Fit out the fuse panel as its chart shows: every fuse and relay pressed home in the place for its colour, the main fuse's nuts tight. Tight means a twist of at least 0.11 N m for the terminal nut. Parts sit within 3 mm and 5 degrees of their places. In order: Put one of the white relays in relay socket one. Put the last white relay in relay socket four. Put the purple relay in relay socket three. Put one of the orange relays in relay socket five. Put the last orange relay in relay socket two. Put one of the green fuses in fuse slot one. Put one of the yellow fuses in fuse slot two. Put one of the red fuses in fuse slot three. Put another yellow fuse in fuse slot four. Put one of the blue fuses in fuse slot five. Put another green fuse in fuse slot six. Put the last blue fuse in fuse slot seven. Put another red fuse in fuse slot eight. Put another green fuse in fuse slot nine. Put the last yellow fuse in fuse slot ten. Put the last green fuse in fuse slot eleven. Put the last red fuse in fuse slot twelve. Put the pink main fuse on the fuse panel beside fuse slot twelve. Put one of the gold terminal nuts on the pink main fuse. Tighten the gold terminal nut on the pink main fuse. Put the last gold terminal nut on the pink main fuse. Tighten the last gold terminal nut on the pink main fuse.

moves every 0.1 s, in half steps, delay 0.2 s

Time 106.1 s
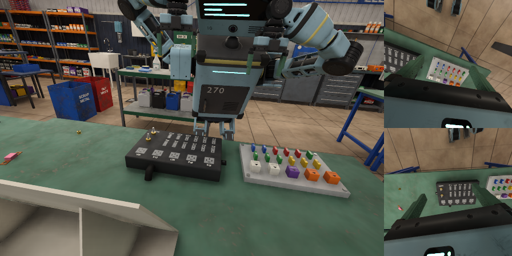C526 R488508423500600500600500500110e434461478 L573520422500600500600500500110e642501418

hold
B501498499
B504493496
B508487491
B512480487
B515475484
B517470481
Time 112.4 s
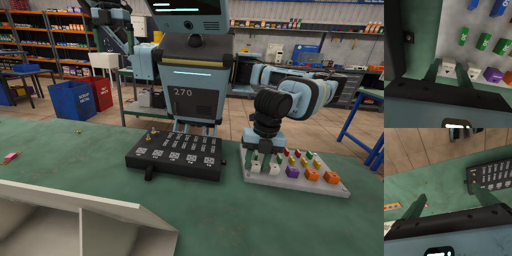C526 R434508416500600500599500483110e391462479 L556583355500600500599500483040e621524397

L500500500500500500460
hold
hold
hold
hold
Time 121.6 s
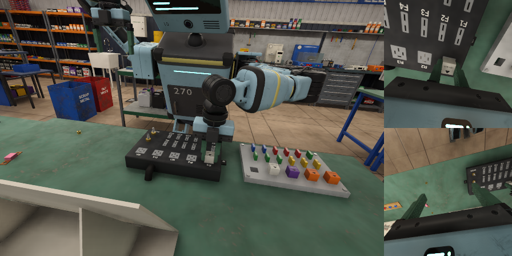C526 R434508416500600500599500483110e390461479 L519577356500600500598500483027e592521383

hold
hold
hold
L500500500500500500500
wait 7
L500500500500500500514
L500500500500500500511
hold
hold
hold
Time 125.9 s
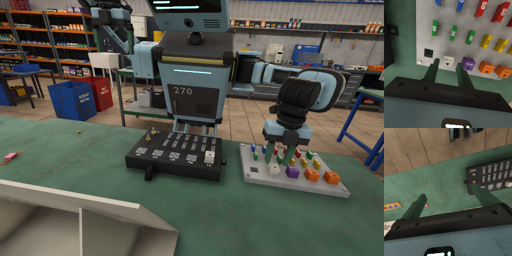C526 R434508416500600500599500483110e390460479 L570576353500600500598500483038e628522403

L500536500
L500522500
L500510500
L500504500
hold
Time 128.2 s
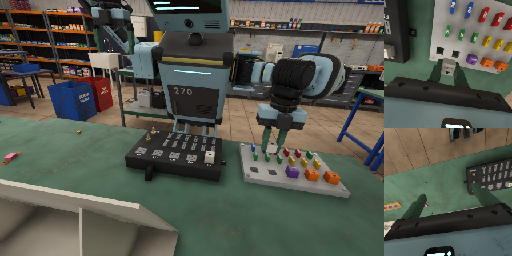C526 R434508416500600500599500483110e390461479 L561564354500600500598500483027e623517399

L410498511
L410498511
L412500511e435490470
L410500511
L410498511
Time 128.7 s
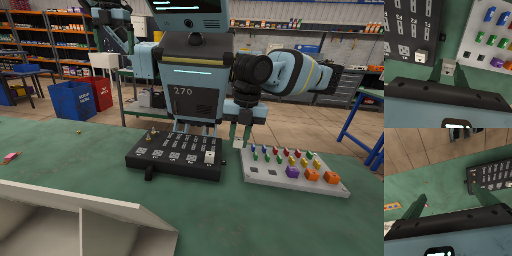C526 R434508416500600500599500483110e391461479 L537563357501600500598499483027e606516389

L412498511
L412498511
L412498509
L410500507
L408502508
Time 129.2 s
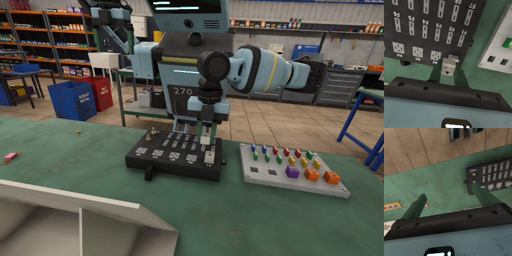C526 R434508416500600500599500483110e391461479 L513563360501600500599499483027e586514382

L407504512e412494499
L410502511
L416502506
L435514502
L458530502
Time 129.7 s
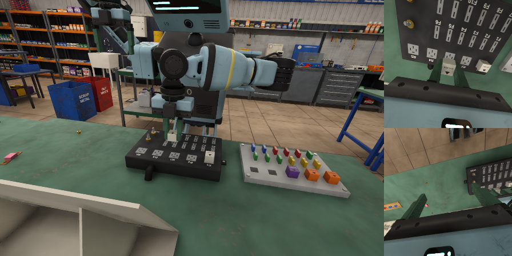C526 R434508416500600500599500483110e391461479 L488563363501600500598499483027e563513381

L482534501
L494526501
L500514500
hold
hold
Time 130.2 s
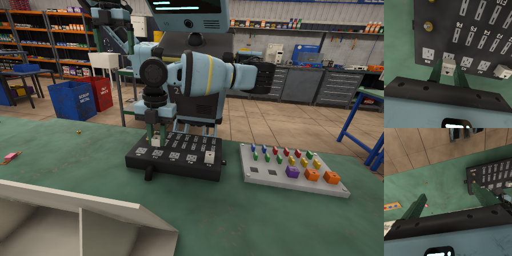C526 R434508416500600500599500483110e390461479 L478569363500600500598500483027e553517382

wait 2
L500502500
L502506500
L502510502
L502512502
L500512500
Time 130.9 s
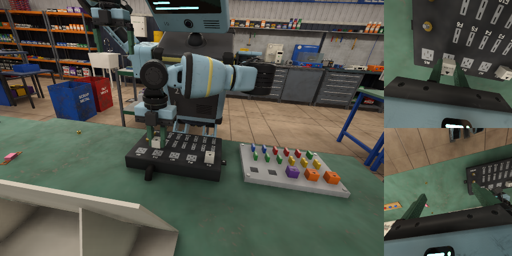C526 R434508416500600500599500483110e390461479 L478571363500600500598500483027e553517382

L500512498
L500510500
L500510500
L500510500
L500512500
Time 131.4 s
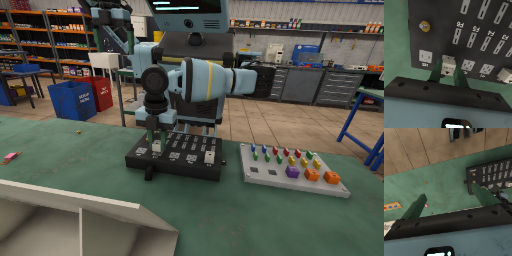C526 R434508416500600500599500483110e390461479 L478574363500600500598500483027e553519382

L500514500
L502516500
L502518500
L502522500
L502524500
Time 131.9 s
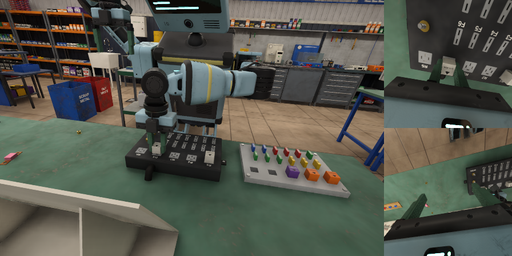C526 R434508416500600500599500483110e390461479 L478576363500600499598500483027e553520382

L502528500
L502526500
L502530500
L502532500
L500502498
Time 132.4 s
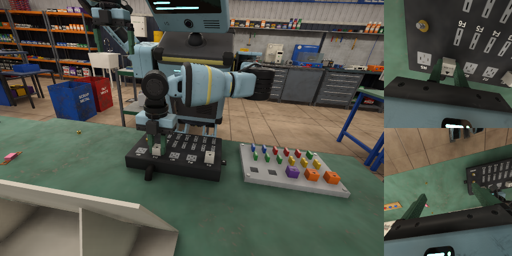C526 R434508416500600500599500483110e390461479 L478577363500600499598500483027e553521382

L502502498
hold
hold
hold
hold
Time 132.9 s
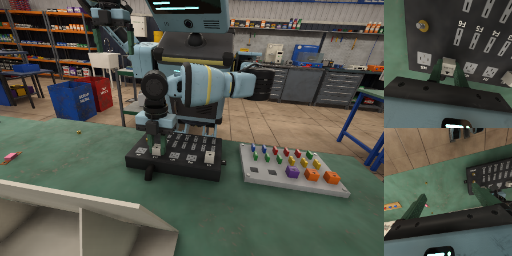C526 R434508416500600500599500483110e390461479 L478577363500600500598500483027e553521382

L502498500
L504494499
hold
hold
hold
hold
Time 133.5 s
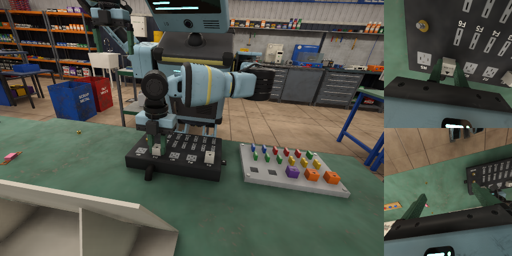C526 R434508416500600500599500483110e390461479 L478577363500600500598500482027e553521382

hold
L500500500500500500500
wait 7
L500500500500500500515
L500500500500500500511
hold
hold
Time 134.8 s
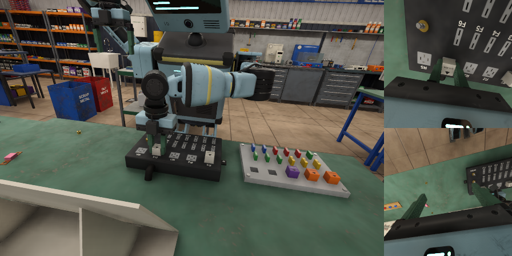C526 R434508416500600500599500483110e390461479 L478577363500600500598500483029e553521382

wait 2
L502482502
L504464501
L510452500
L522450500500500498504
L550462494
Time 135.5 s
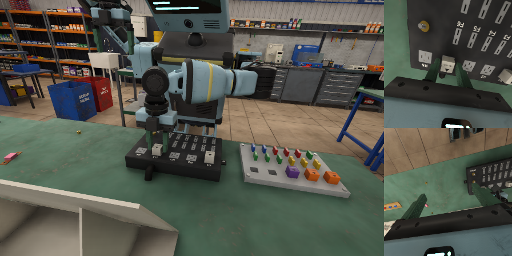C526 R434508416500600500599500483110e390461479 L478573363500600500598500483038e554519382

L580480491
L593492488
L595496488
L595500488502500500500
L593502488
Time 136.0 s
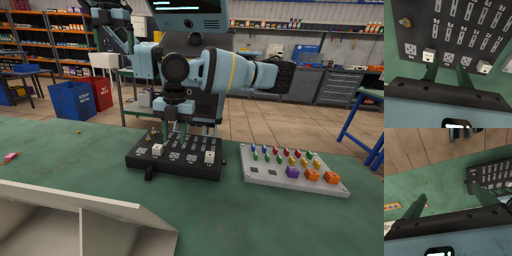C526 R434508416500600500599500483110e390461479 L494565362500600499598500483042e568515380

L596500490
L594500490
L592500490e580498523
L592500490
L594500490
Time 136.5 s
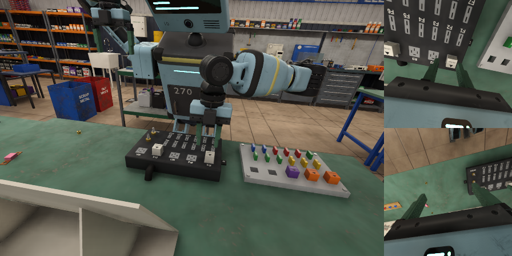C526 R434508416500600500599500483110e390461479 L519565359500600500598500483042e592516383

L593502488
L591498488
L591496488
L591498488
L591500488e555496540
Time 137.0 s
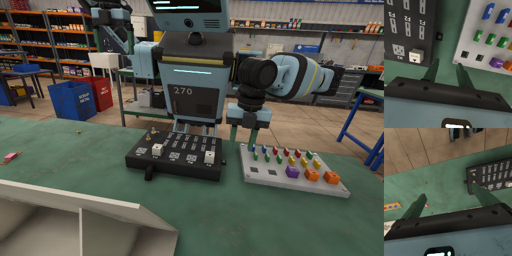C526 R434508416500600500599500483110e390460479 L544565356500600500598500483042e612517391

L591502488
L591502488
L594504490
L592506490
L566522491
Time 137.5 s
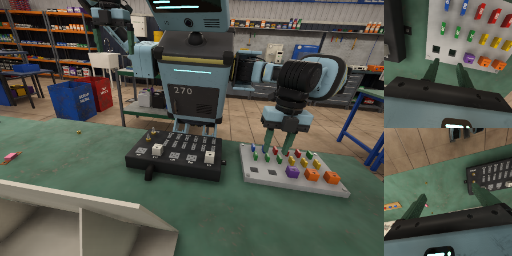C526 R434508416500600500599500483110e390460479 L569565352500600500598500482042e627518402

L538538495
L516540497
L504532499
L500518500
hold
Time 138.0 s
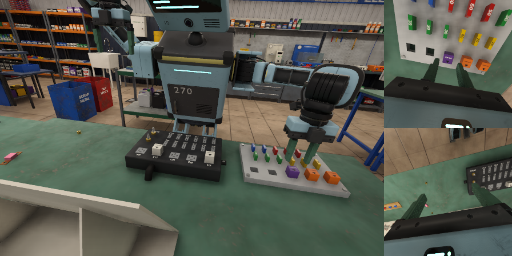C526 R434508416500600500599500483110e390460479 L584572351500600500598500482042e634521409

hold
hold
L500506500500500500496
L500514500
L500524498
L502530498
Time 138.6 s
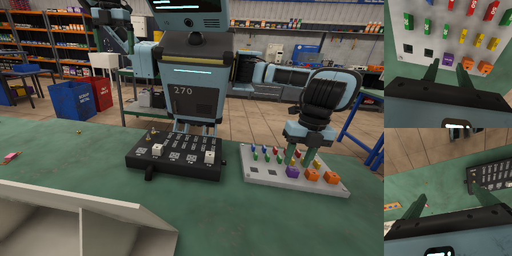C526 R434508416500600500599500483110e390460479 L584574351500600500598500483040e634522409

L500534500
L500532500
L498526500
L500518500
L500508500
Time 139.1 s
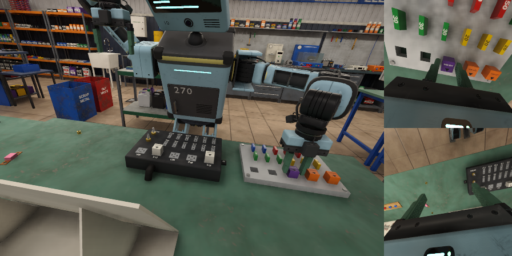C526 R434508416500600500599500483110e390460479 L584582350500600500598500483038e634524409

hold
hold
L500502500500500500462
hold
hold
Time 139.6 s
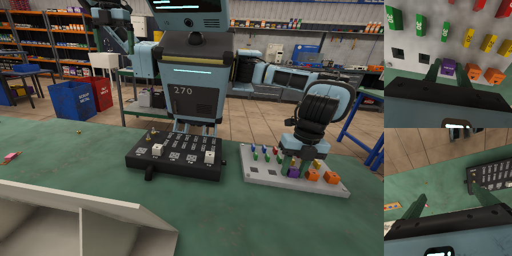C526 R434508416500600500599500483110e390460479 L584584350500600500598500483038e633525409

hold
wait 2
L500490500
L500474500
L500454498
L500442500e500474498
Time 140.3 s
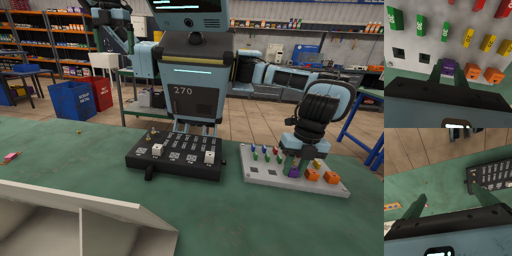C526 R434508416500600500599500483110e390460479 L584583350500600500598500483027e634525409

L496428501
L486420503
L456436504
L430466507
L414486508
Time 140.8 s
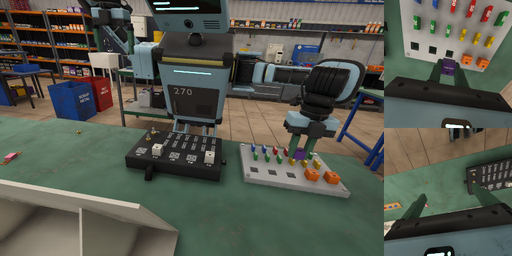C526 R434508416500600500599500483110e391461479 L582565351500600500598500483027e633519409

L408494510
L409500512e451490459
L412504509
L410502509
L408500510
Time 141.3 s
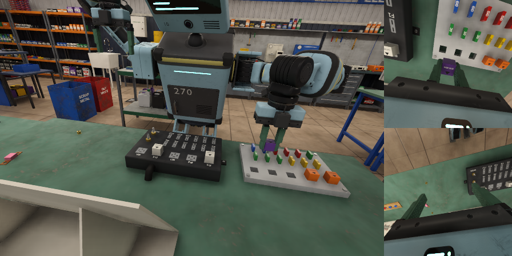C526 R434508416500600500599500483110e391461479 L559563353501600500598499483027e622517398

L409498512
L410496511
L410496509
L410498507e427490471
L410502509
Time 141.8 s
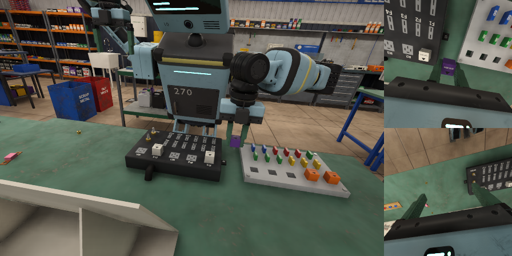C526 R434508416500600500599500483110e391461479 L534562356500600500598500483027e606516388

L408502510
L409502512
L410500511
L410500511
L414504510
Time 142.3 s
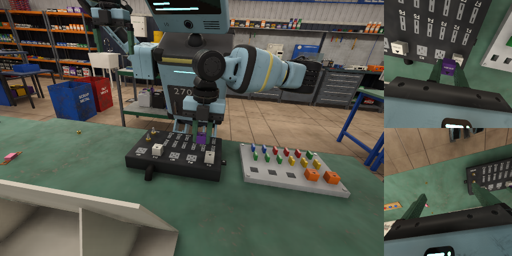C526 R434508416500600500599500483110e391461479 L510562359501600500598500483027e585514382

L434518509
L456530504
L478534502
L494528501e496506501
L502516502
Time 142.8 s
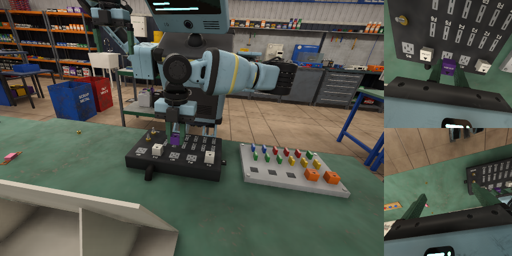C526 R434508416500600500599500483110e391461479 L492567361500600500598500483027e567516380

hold
hold
hold
hold
hold
L500502498
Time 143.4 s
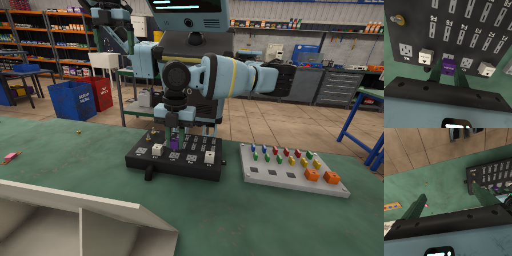C526 R434508416500600500599500483110e390460479 L492570361500600500598500483027e567517380

L500508498
L498512498
L498512498
L500510498
L500510500
L500512500
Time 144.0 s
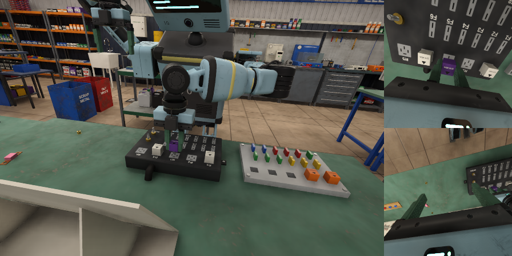C526 R434508416500600500599500483110e390460479 L492572361500600500598500483027e566518380

L500512500
L500512500
L500510500
L500510500
L500512500
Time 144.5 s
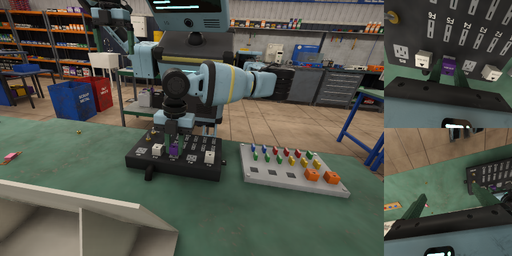C526 R434508416500600500599500483110e390460479 L492575361500600500598500483027e566520380

L500514500
L500518500
L500520500
L500524500
L500528500
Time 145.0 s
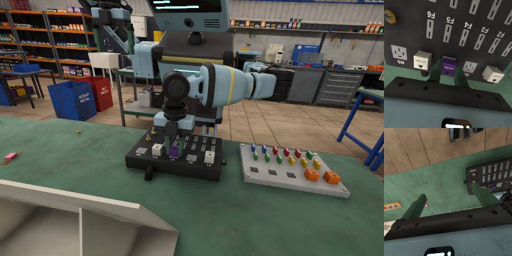C526 R434508416500600500599500483110e390460479 L492576361500600500598500483027e566521380

L500526500
L500528502
hold
L500502498
hold
hold
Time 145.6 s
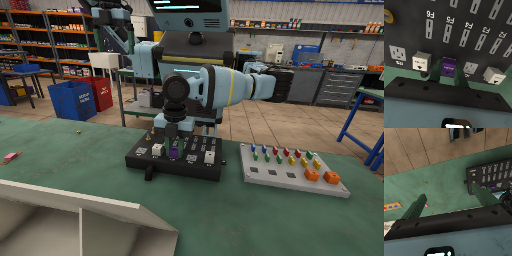C526 R434508416500600500599500483110e390460479 L492578361500600500598500483027e566521380

hold
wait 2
L500502500
L500498500
L500494500
hold
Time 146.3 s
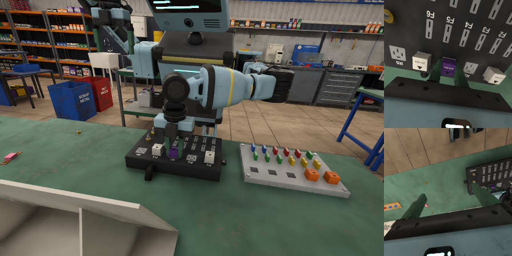C526 R434508416500600500599500483110e390460479 L492578361500600500598500483027e566521380

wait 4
L500500500
hold
hold
hold
L500500500500500500514
L500500500500500500511
hold
hold
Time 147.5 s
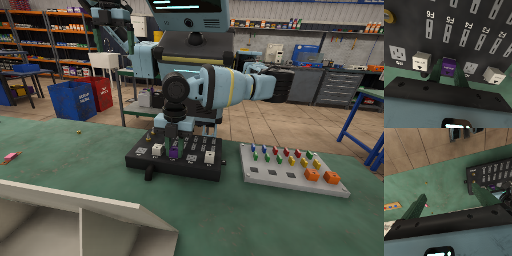C526 R434508416500600500599500483110e390460479 L492577361500600500598500483030e566521380

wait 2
L500484500
L504466499
L512450498
L524450499500500500504
L552462496
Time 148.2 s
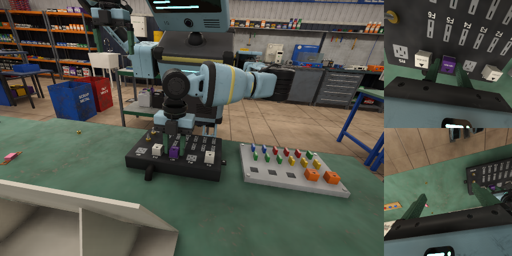C526 R434508416500600500599500483110e390460479 L492574360500600500598500483038e567519380

L580476491
L591490488
L594498490
L592500490
L591500488
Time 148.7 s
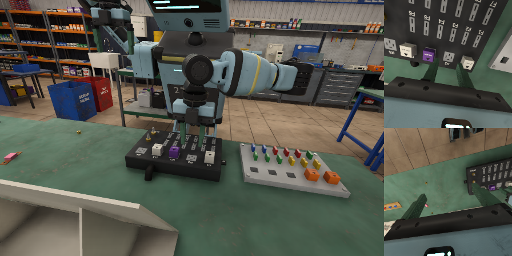C526 R434508416500600500599500483110e390460479 L508565359500600500598500483042e581516381

L594500490
L594502492e575498528
L594502490
L591500488
L593500488
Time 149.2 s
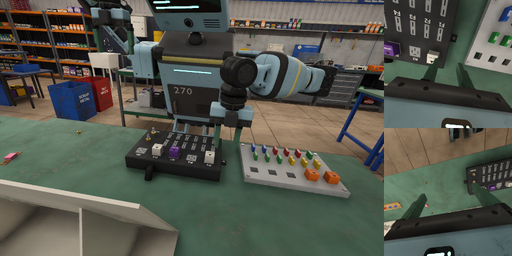C526 R434508416500600500599500483110e390460479 L533565356500600500598500483042e603517387

L594502490
L594502490
L594500490e553498541
L594500490
L594500490
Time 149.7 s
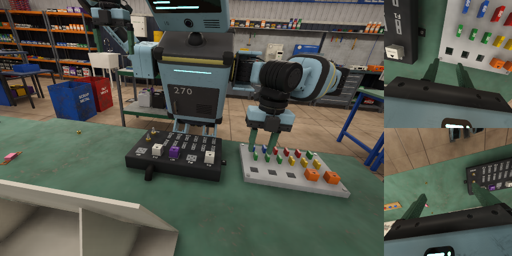C526 R434508416500600500599500483110e390460479 L558566353500600500598500482042e621518397

L595498488
L593500486
L591500488
L588506491e530498537
L566522493
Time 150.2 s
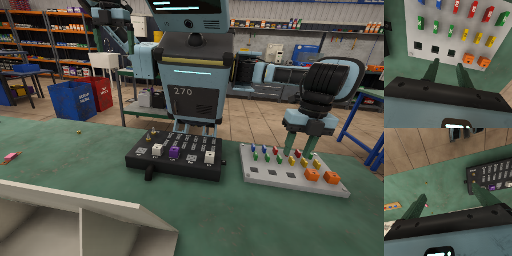C526 R434508416500600500599500483110e390461479 L583566350500600500598500483042e633519408

L538536497
L516542499
L504530497
L500516498
hold
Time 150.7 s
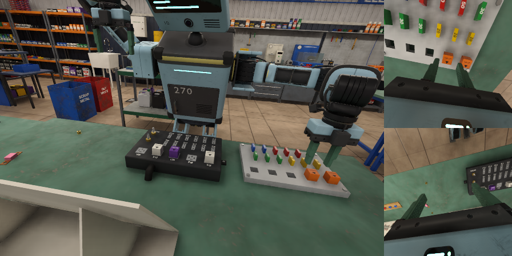C526 R434508416500600500599500483110e390460479 L598572349500600500598500482042e638521415

hold
L498512498500500500496
L498524498
L498536498
L500542500
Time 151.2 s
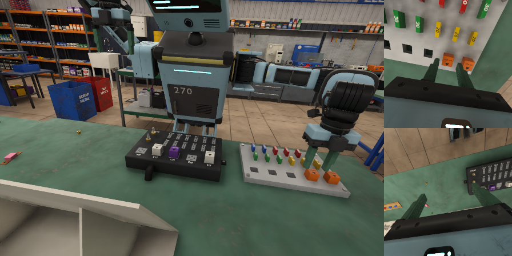C526 R434508416500600500599500483110e390460479 L598576348500600500598500482038e638521414

L500536500
L500524500
L500510500
hold
hold
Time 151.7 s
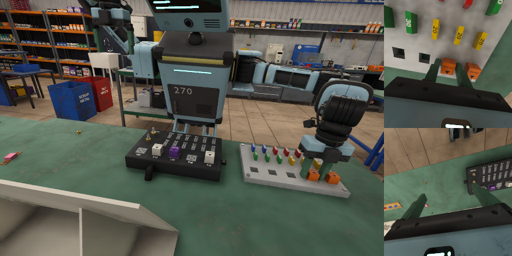C526 R434508416500600500599500483110e390460479 L598584348500600500598500483038e637524414

hold
L500500500500500500462
hold
hold
hold
hold
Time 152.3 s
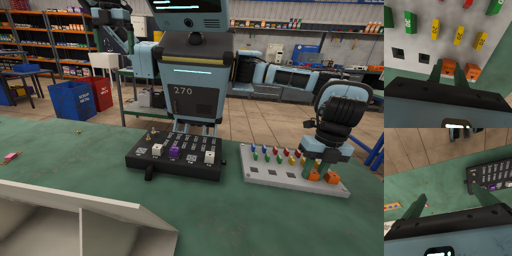C526 R434508416500600500599500483110e390460479 L598584348500600500598500482027e637524414

hold
L500488500
L500472498
L500452498
L500438498
L492424502
L480422504
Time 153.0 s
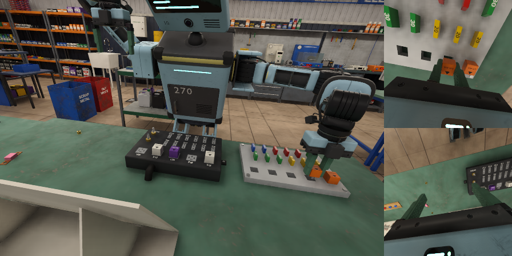C526 R434508416500600500599500483110e390460479 L598578348500600500598500483027e637523414

L452442507e484476481
L427470510
L412486511
L411494513
L409498514
